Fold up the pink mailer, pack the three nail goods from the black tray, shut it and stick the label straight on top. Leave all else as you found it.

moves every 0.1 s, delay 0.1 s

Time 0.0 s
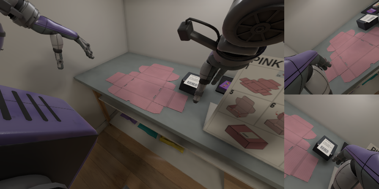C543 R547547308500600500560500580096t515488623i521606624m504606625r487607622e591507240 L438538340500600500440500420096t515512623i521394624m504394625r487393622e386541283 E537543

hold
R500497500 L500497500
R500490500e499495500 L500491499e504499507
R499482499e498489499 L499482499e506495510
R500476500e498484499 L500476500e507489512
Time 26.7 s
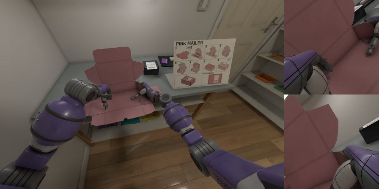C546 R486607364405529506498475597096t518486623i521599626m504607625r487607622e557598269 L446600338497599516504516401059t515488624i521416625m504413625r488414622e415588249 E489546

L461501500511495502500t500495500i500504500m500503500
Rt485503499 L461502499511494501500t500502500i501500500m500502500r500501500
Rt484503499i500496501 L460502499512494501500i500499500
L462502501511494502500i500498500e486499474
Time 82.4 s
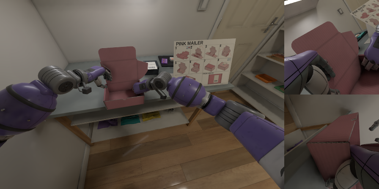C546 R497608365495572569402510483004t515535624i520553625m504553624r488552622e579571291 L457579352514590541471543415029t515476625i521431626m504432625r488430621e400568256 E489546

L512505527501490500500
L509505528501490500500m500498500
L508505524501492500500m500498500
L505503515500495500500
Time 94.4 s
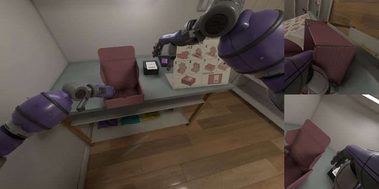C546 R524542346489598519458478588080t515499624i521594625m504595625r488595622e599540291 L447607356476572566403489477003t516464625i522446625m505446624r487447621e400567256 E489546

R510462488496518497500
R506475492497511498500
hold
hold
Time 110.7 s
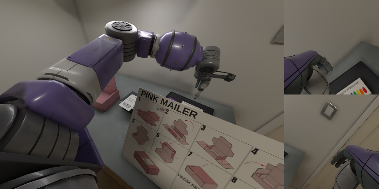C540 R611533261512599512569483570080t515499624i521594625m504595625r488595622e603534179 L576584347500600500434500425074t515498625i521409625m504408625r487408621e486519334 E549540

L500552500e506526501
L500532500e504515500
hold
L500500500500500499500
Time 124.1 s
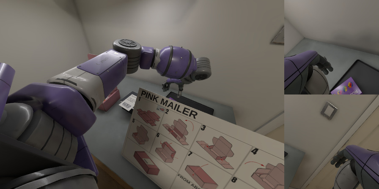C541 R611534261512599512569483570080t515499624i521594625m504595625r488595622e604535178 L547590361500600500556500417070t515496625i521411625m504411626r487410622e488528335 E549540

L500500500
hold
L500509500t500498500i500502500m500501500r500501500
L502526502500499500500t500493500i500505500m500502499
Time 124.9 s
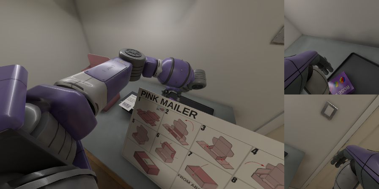C541 R611534261512599512569483570080t515499624i521594625m504595625r488595622e603535178 L549606362500600500558500418067t515494625i521412625m504412626r487411622e491537333 E549540

L500516500
L500507500
hold
Lm500498500
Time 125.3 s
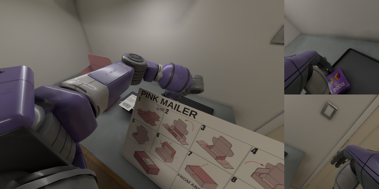C540 R611534261512599512569483570080t515499624i521594625m504595625r488595622e604535179 L549609362500600501558501418067t515494625i521412625m504413625r487411621e492539333 E549540

Lt500495500i500506500m500505500r500506500
Lt500490500i500512500m500511500r500512500
Lt500489500i500512500m500511500r500513500
L500503499t500491500i500505500m500505500
Lt500495500i500502500m500501500r500504500
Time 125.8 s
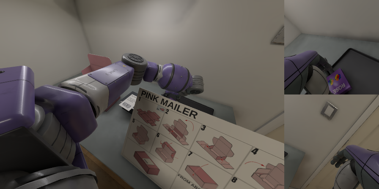C541 R611534261512599512569483570080t515499624i521594625m504595625r488595622e603535178 L549610362500600500558500418052t515488625i521421625m504421625r487422621e492540333 E549540

Lt501480497i499510499m500504499r500502500
Lt503467492i499518497m500509498r501504500
Lt503463490i499520496m500510497r501505499
Lt503463490i500523495m501513497
Lt502467491i500522495
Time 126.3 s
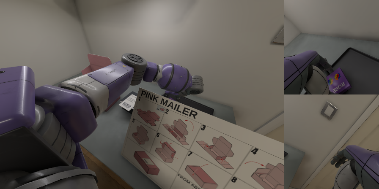C541 R611534261512599512569483570080t515499624i521594625m504595625r488595622e604535178 L548610362500600500558500418048t516485625i521422625m504422625r488423621e492540333 E549540

Lt501470492i500520496m501511498
Lt500473494i499517497m500510498r500504500
Lt500476496i499515498m500508499r500503500
L498488501t499480496i499513498m500507498r500502500e497490502
L494467503t499481497i500512499m500507499e490478505
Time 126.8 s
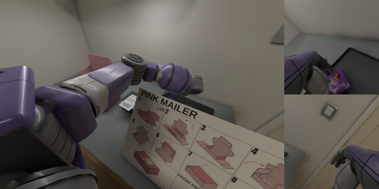C541 R611534261512599512569483570080t515499624i521594625m504595625r488595622e603535178 L548609362500600500557500418049t516486625i521422625m504423625r488423621e491538333 E549540

L488456505500503500500t499482497i500511498m500506498
L483463504500509500500m500506499
L479475504500514500500t500479497i499512498
L477484504499517500500t501477496m500507499r500503500
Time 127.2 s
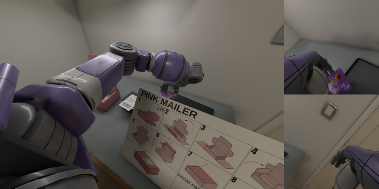C541 R611534261512599512569483570080t515499624i521594625m504595625r488595622e604535178 L542593364500600501547500412049t515487624i521423625m504423625r488423621e480530337 E549540

L474489505499519501500t501476495i500513498
L473491504499520500500i500513498
L472492505499520500500t501476496
L469493505499520500500
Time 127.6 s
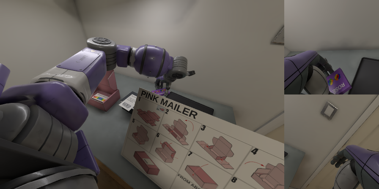C541 R611534261512599512569483570080t515499624i521594625m504595625r488595622e603535178 L529589366500600499516499401049t515486624i521422625m504423626r487423622e461528339 E549540

L467495506499519500500
L465496506498519500500
L463497507498519500500
L462497508498520500500
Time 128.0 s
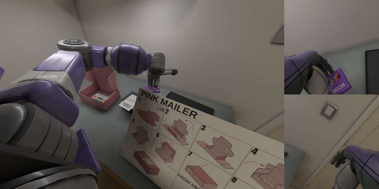C541 R611534261512599512569483570080t515499624i521594625m504595625r488595622e603535178 L513587369499600497488497401049t515486624i521423625m504423626r487423622e439529335 E549540

L462497508498520500500
L463497507498520501500
L463497504497518501500
L462497500497517501500
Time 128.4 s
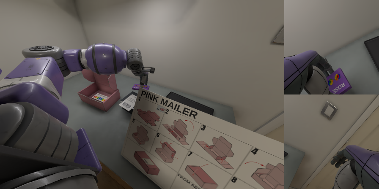C541 R611534261512599512569483570080t515499624i521594625m504595625r488595622e603535178 L497586371497600494461494408049t515486624i521423625m504423626r487423622e420532326 E549540

L462498492496513501500
L463499481495509502500t501477496e470511473
L462499470494505503500e471514470
L462499462494502504500e471515467
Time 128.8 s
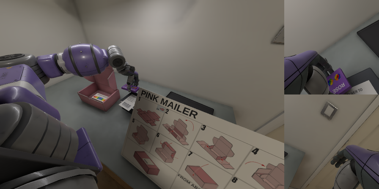C541 R611533261512599512569483570080t515499624i521594625m504595625r488595622e603534179 L483585364494599489450488414049t515487624i521423625m504423626r487423622e406536314 E549540

L462499460493500504500
L460501462493500504500
L456501467494500503500e476510458
L452501474495500503500e478512455
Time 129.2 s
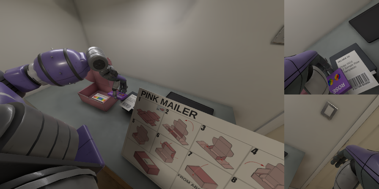C541 R611534261512599512569483570080t515499624i521594625m504595625r488595622e603535178 L465585348489598481451479416049t515487624i521423625m504423626r487423622e394541297 E549540

L449501486e483510457
L448500501e488507464
L447501513500499500500e492505472
L448501521501500499500e496505482
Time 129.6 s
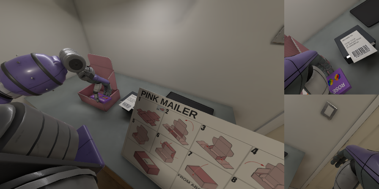C540 R611534261512599512569483570080t515499624i521594625m504595625r488595622e604535178 L444585347489597479451476416049t515487624i521423625m504423626r487423622e389545282 E549540

L455502526504500498500e499505491
L467504530507500497500e501509497
L484509533510500495500
L502513536514500493500
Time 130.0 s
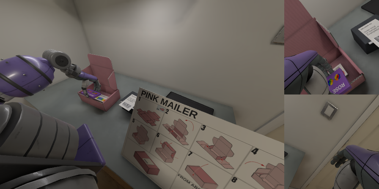C541 R611533261512599512569483570080t515499624i521594625m504595625r488595622e604535178 L430587360494599488450487415049t515487624i521423625m504423626r487423622e389548279 E549540

L509512530513500494500
L507506515
L503501504
L501500500501500500500
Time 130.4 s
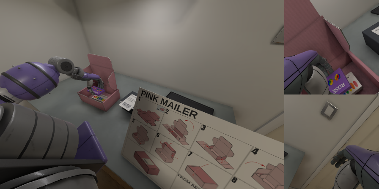C541 R611533261512599512569483570080t515499624i521594625m504595625r488595622e603535178 L432590368500600499449499414049t515487624i521423625m504423626r487423622e390551281 E549540

hold
hold
L504521504e503508503
L506541508500499500500e505511506
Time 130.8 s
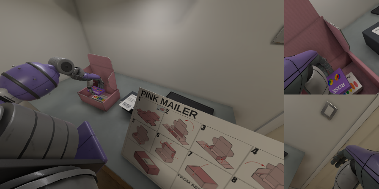C540 R611533261512599512569483570080t515499624i521594625m504595625r488595622e603535179 L433594369500600500449500414049t515487624i521423625m504423626r487423622e390552281 E549540

L505540508e504509505
L503527504t500483498i500510499m501506499
L501513501t500494500i500503500m500502500r500501500
Lt500501500i500499500m500499500r500499500
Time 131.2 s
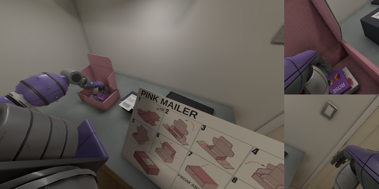C540 R611533261512599512569483570080t515499624i521594625m504595625r488595622e603535179 L434606371500600500450500413051t515488625i521422625m504423626r487423622e391555283 E549540

Lt500501500i500498500m500498500r500498500
Lt500501500i500498500m500498500r500497500
Lt500501500i500498500m500497500r500497500
Lt500504500i500495500m500494500r500493500
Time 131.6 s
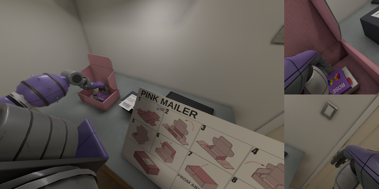C541 R611533261512599512569483570080t515499624i521594625m504595625r488595622e604534179 L434606371500600500450500413055t515490625i521420625m504420626r487420622e391555283 E549540

Lt500505500i500493500m500493500r500492500
Lt500504500
Lt500501500
hold
